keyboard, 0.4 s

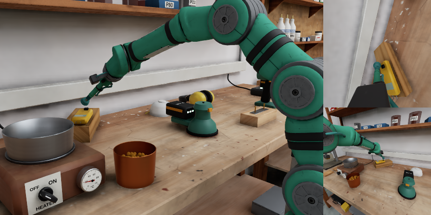R -290 260 1077, -59 59 55, 66 74 -8, 40. Camera 1276, 0 25 97, 100 -1 0

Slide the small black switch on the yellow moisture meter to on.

> d2 r1 s1
